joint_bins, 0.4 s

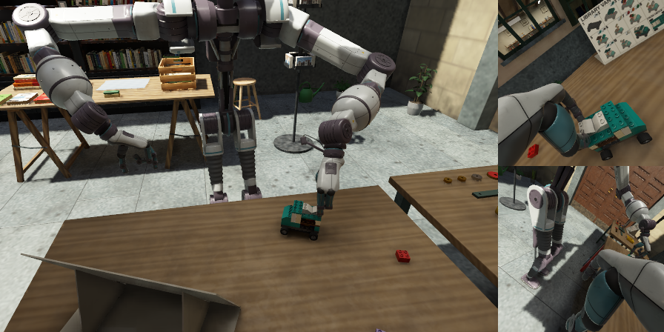R joints 79 98 -110 124 114 -46 -89, 274 -413 144, 1 0 -100, -2 100 0, 59, tips 21 4 153, 21 112 154, 9 55 92. L joints 62 51 -80 104 41 -47 40, 651 162 107, 1 -1 -100, -90 43 -1, 13, tips 22 -34 153, 27 -79 155, 9 -56 78. Torso joints 567. Base. Camera 1313 -267 723, -83 23 -52, 27 96 -1

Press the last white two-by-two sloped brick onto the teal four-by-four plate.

128 129 128 129 128 128 127 127 128 128 128 128 128 128 128 128 128 128 129 128 129 127 128 129 0 128 128 128 128 128 128 128 128 128 128 128 128 128
